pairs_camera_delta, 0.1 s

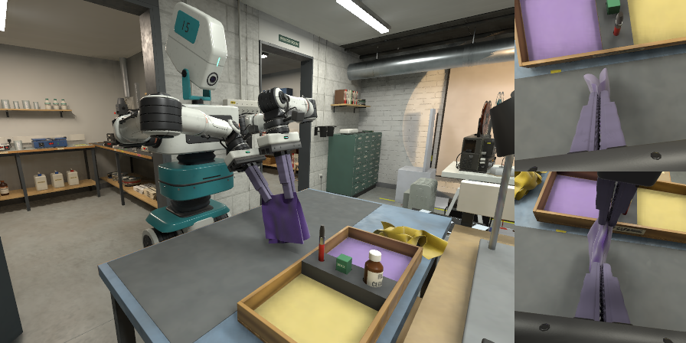R 33 77 740, 49 81 -31, -69 15 -70, 3. L 90 61 679, 20 98 1, -70 15 -70, 3. Base. Camera 364, -1 -98 -20

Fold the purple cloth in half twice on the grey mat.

R: position x=+3 y=-9 z=-4 rotation rx=-4.3 ry=+0.9 rz=-4.1 grip=+1 | L: position x=+0 y=-22 z=-3 rotation rx=-4.0 ry=+1.0 rz=-4.5 grip=+1 | base forward=+0 left=+0 turn_left=+0.0
